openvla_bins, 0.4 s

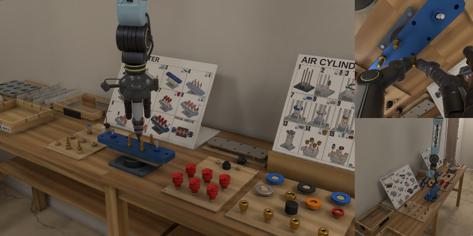R -119 26 1246, 0 90 43, -10 -43 90, 3, tips 0 -15 175, 30 94 176, 0 12 178, -30 97 176. Base. Camera 1381, -1 -93 -36

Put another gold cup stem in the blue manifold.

128 131 129 128 128 128 0 128 128 128 128 128 128 128 127 127 128 128 128 128 128 128
